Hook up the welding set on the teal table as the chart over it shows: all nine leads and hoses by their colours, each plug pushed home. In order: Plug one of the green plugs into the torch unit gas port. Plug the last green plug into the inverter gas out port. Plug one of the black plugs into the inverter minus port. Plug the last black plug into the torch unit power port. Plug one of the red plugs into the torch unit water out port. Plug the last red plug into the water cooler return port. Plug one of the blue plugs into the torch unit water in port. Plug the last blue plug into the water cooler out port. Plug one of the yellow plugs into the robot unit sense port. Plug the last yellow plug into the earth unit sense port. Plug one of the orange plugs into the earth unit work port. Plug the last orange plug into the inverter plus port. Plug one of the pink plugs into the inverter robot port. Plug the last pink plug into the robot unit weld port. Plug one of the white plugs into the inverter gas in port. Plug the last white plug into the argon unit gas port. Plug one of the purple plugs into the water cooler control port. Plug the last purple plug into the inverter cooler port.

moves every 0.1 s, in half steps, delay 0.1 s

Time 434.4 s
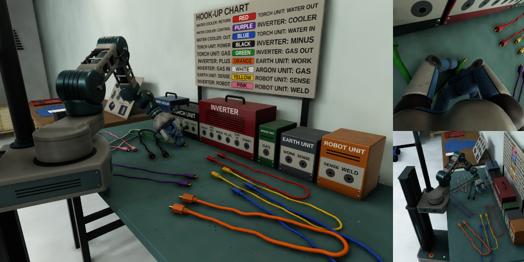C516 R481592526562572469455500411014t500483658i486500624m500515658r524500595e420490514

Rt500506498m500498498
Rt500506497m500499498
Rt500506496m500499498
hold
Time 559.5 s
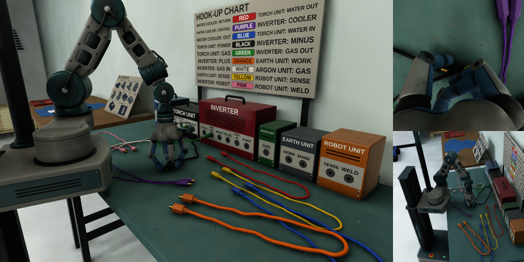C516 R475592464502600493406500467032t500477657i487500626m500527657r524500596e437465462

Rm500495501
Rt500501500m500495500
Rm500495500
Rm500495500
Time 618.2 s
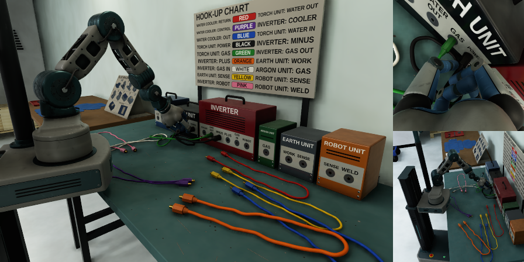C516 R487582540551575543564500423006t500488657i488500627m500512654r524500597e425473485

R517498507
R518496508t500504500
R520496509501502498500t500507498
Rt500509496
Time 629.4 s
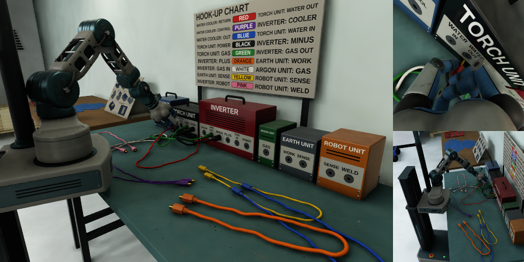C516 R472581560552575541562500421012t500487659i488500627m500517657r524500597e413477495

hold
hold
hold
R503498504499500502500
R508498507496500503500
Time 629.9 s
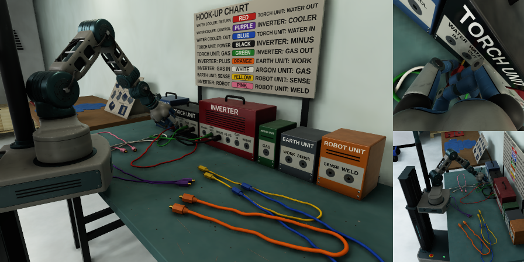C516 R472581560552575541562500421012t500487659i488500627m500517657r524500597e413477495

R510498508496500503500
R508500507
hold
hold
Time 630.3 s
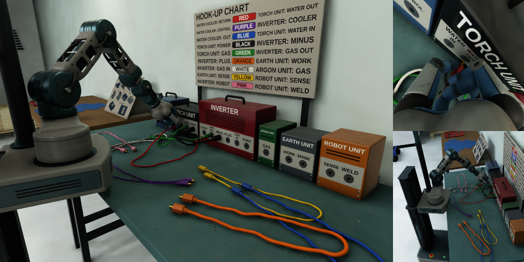C516 R474581561551576540562500421012t500487659i488500627m500517657r524500597e414477496

hold
hold
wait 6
R500498500
R501496503
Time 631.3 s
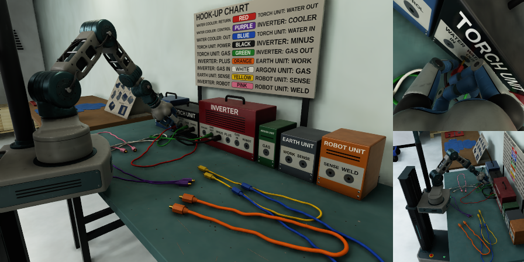C516 R474581561551576540562500421012t500487659i488500627m500517657r524500597e414477496

hold
R503500502
R505500503
R506500506
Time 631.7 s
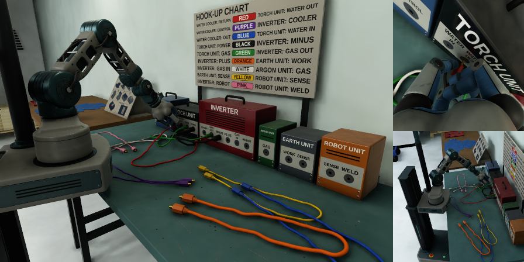C516 R474581562551576540562500421012t500487659i488500627m500517657r524500597e414477496

R504500505
hold
hold
R507500504
R512500507
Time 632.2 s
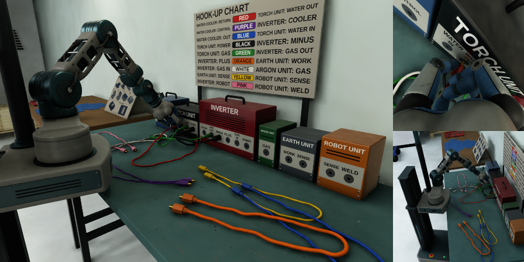C516 R475581562551576540562500421012t500487659i488500627m500517657r524500597e415478496

R512500507
R512500507
R510500506
R510498506
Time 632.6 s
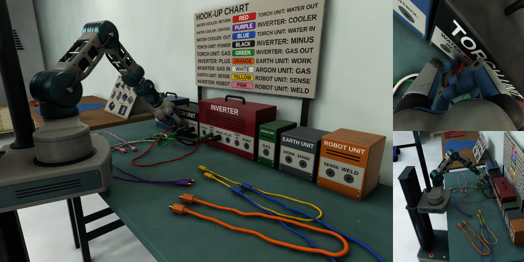C516 R476581563551576540562500422011t500487659i488500627m500517657r524500597e416478497

hold
hold
Rt500492499m500506500
Rm500505500
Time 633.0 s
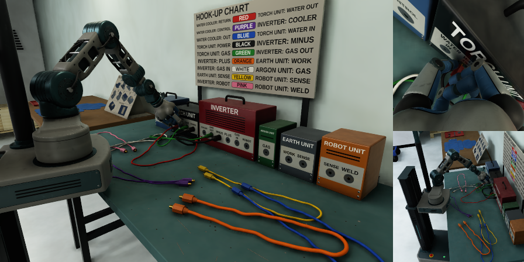C516 R476581564551576540562500422012t500487659i487500627m500517657r524500597e416478497

Rm500505500
Rt500490500i501500501m500504500
Rt500493501m500501500
Rt500496501m500499500
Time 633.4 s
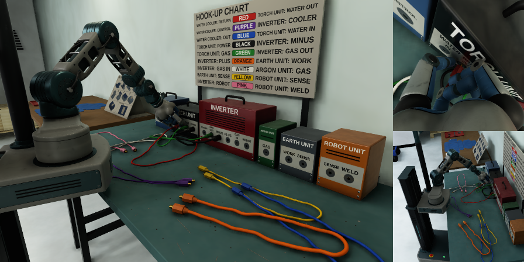C516 R477581564551576540562500422029t500476658i487500627m500523657r523500596e416479497

hold
Rt500501500
R508500502
Ri501500500
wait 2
R497496496498500503500
R490494490497500505500
R484496484496500507500
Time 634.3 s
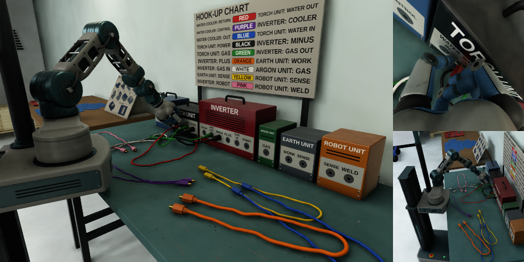C516 R477580564551576541562500422029t500474659i487500627m500522657r523500596e416478497

R480502482497498505500t500502500
R483508486501498498500t500503499
R485512490504500493500m500500501
R490508494t500502499
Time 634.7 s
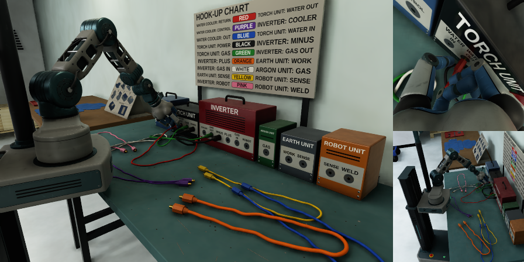C516 R473581560550576541563500422027t500476659i488500627m500522657r524500597e414477495

hold
hold
hold
hold
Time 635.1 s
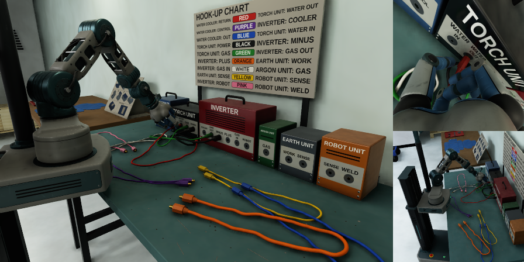C516 R472582560551575541562500422026t500477658i488500627m500522658r524500597e413477495

R498500499503498499500
R495502497504498497500
hold
hold
hold
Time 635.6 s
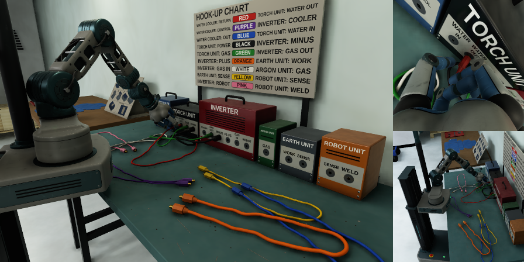C516 R471582560552574543563500423025t500477658i488500627m500522658r524500597e413477495

Rt500508501m500495501
Rm500491498
Rt500510500m500490497
Rt500509498m500488494
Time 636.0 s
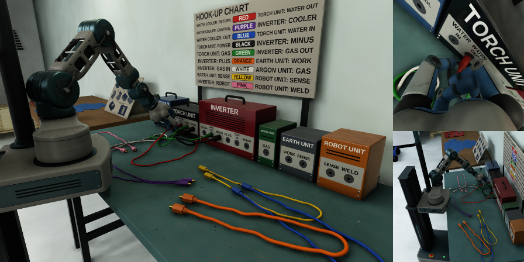C516 R471582560552574543563500422014t500484659i488500627m500517658r524500597e413477495

Rm500488494
Rt500509496m500488494
Rt500512494m500488494
Rt500514492
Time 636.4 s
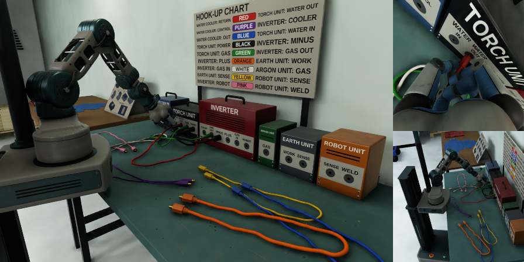C516 R471582559552574543563500423005t500489658i488500627m500513656r524500597e413477495

Rt500516490
Rt500516489m500488493
Rt500516489
hold
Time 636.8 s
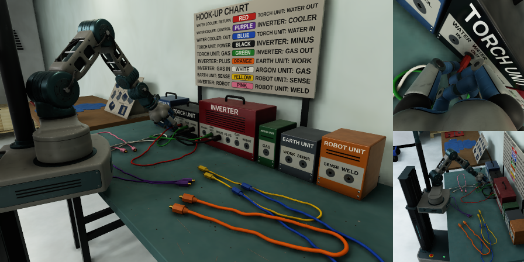C516 R471582559552574543563500422004t500493656i488500627m500516657r524500597e413477495

hold
hold
R503500504
R504500505
R508500507
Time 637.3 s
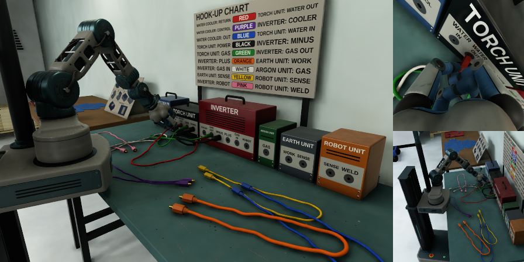C516 R471582560552574542563500422004t500494655i488500627m500517657r524500597e413477495

R510498508
R513498510
R516498509
R519498511
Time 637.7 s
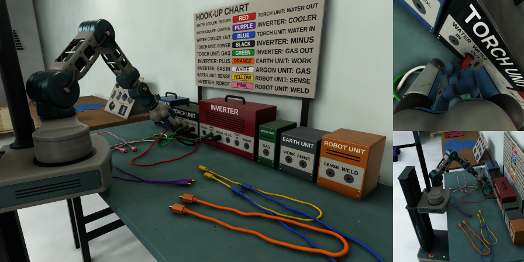C516 R471582560551575542563500422004t500495654i488500627m500517657r524500597e413477496

R521496512t500495504
Rt500494505
R518498508t500495505
Rt500497503
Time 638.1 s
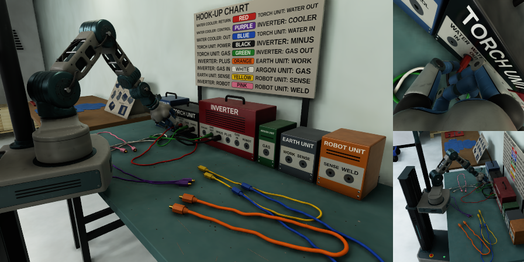C516 R472582560551575542563500423005t500490658i488500627m500514656r524500597e414477496

Rt500499502
Rt500502499
R506496506t500507495
R499496502
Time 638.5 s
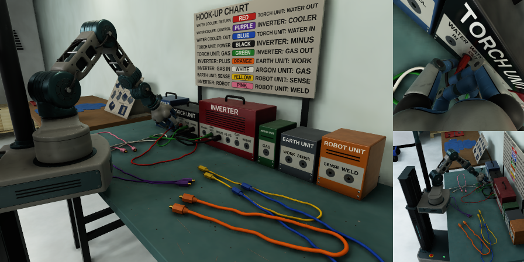C516 R473582560551575542563500422007t500485661i488500627m500512654r524500597e415478496

R497496501t500510494
R497496501t500515491
Rt500518489
Rt500520487
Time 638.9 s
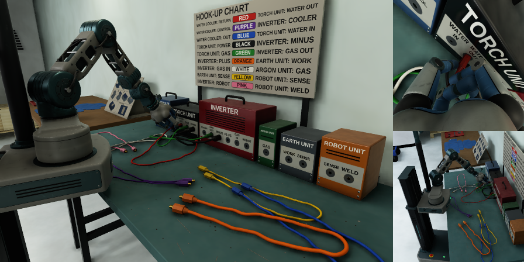C516 R472582560552574542563500423004t500490657i488500628m500513655r524500597e414477496

hold
hold
Rt500494500m500504499
Rt500492499m500505500
